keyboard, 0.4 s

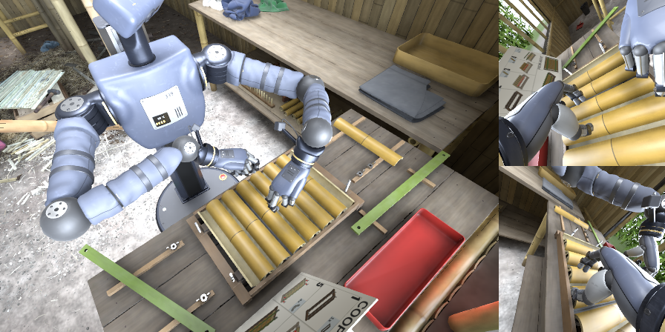R -62 675 511, 25 97 4, 95 -26 16, 42, tips 15 18 124, 24 75 125, 6 75 125, -10 40 66, -21 39 60. L 49 650 388, 0 100 0, 70 0 71, 49, tips 15 -15 124, 23 -79 125, 6 -79 126, -10 -40 66, -22 -38 59. Base. Camera 1552, -5 79 62, 100 7 0

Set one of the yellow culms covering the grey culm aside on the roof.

L> a33 f13 s6 e7
